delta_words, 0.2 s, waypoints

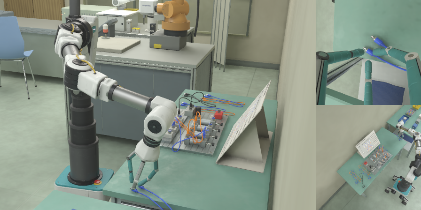R -60 750 1180, -26 94 24, 70 35 -62, 21, tips 0 -17 199, 15 9 199, -14 9 199. Base. Camera 787, 1 36 93, 100 -3 0

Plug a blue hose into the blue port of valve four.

R left 1 down 2 tipaway 0 close 1t500500500i501501500m500500500 B500500500
